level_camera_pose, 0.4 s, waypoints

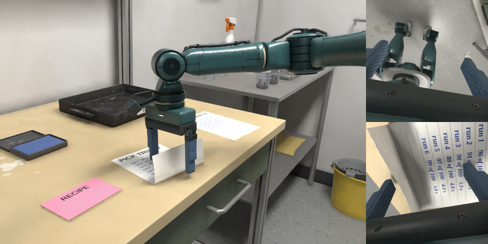R -12 337 696, 6 100 -6, -71 9 70, 103. L 106 -29 233, 0 100 0, -19 0 98, 110. Camera 356, 1 33 94, 100 -4 0
R497584424506600494429509570103 L527493308500600500481500598110

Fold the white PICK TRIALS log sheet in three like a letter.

R496584425520596480432528568095
